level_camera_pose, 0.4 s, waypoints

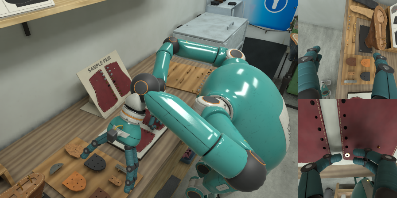R 41 756 823, 1 100 0, 56 0 83, 23, tips 0 -21 130, 12 20 131, -12 20 131. L -108 482 358, -42 82 -39, -84 -19 51, 126, tips 0 75 145, 12 -74 147, -12 -74 147. Base. Camera 1611, 0 58 81, 100 0 0
R510689456501600500556500583023t500500500i500500500m500500500 L473620340458582461416481551126t500500500i500500500m500500500 B500500500

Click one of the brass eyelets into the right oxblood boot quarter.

R510691456501600500556500583017t500504498i500497498m500497498
